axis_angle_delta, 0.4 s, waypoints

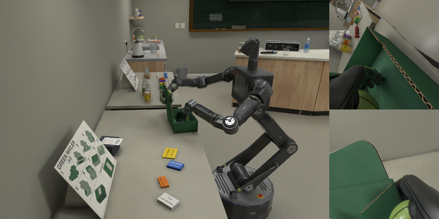R 607 -77 972, 0 88 -48, 100 0 0, 39, tips 16 4 125, 21 62 126, 4 55 126, -13 58 121, -27 54 109. L 512 16 817, 32 -4 -95, 4 100 -2, 88, tips 15 5 125, 21 -98 126, 4 -98 125, -13 -99 122, -27 -97 106. Base. Camera 819 1643 1610, -11 -92 -38, -99 12 -1

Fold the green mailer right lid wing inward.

right position: 0.3 0.0 0.0; rotation: 0.08 -0.02 -1.00 0.1; gripper: 1.8; thumb: 0.0 1.6 -0.1; index: 0.0 -0.9 -0.2; middle: 0.0 -0.6 -0.2; ring: 0.0 0.0 0.0; little: 0.0 -0.2 0.0
left position: -0.1 0.1 -1.3; rotation: -0.09 1.00 0.02 0.6; gripper: 7.3; thumb: 0.7 -1.5 0.2; index: 0.0 1.0 0.1; middle: 0.0 0.0 0.0; ring: 0.0 0.0 0.0; little: 0.0 -0.1 -0.1
